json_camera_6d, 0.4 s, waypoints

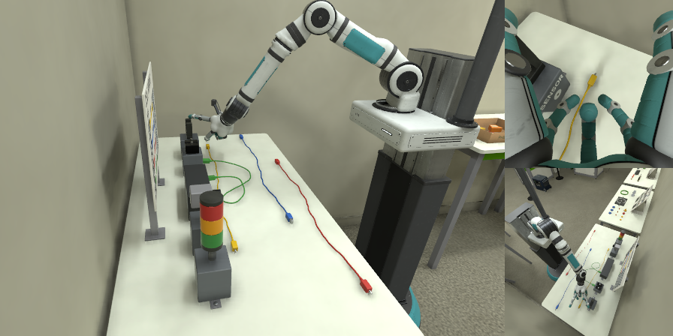R -175 -143 1381, -48 33 81, 79 57 23, 95, tips 0 -121 125, 112 -36 129, 15 19 146, 12 -17 93, -23 -7 146. Base. Camera 597, 5 -89 -46
{"arm": {"position": [-0.175, -0.143, 1.381], "rotation": [0.387, -0.753, 0.532, 0.789, 0.569, 0.233], "gripper": 0.095, "thumb": [0.000, -0.121, 0.125], "index": [0.112, -0.036, 0.129], "middle": [0.015, 0.019, 0.146], "ring": [0.012, -0.017, 0.093], "little": [-0.023, -0.007, 0.146]}, "base": [0.000, 0.000, 0.000]}

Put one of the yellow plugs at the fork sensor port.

{"arm": {"position": [-0.203, -0.111, 1.450], "rotation": [0.474, -0.711, 0.520, 0.775, 0.617, 0.136], "gripper": 0.092, "thumb": [0.000, -0.118, 0.127], "index": [0.112, -0.036, 0.130], "middle": [0.015, 0.019, 0.146], "ring": [0.012, -0.017, 0.094], "little": [-0.023, -0.008, 0.147]}, "base": [0.000, 0.000, 0.000]}
